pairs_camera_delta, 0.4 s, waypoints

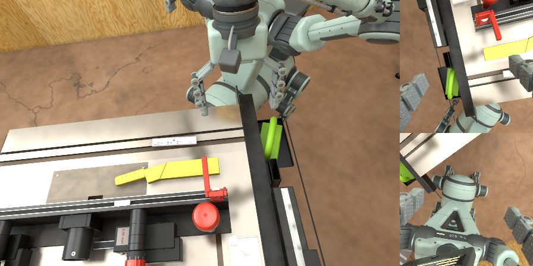R -111 -309 598, 12 50 86, -74 -53 42, 116. L 73 -45 481, 13 71 69, -99 10 8, 116. Camera 723, -12 -50 -86

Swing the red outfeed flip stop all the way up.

R: position x=+0 y=+0 z=+0 rotation rx=+0.0 ry=+0.0 rz=+0.0 | L: position x=+20 y=-19 z=+4 rotation rx=+0.3 ry=+0.1 rz=-0.2
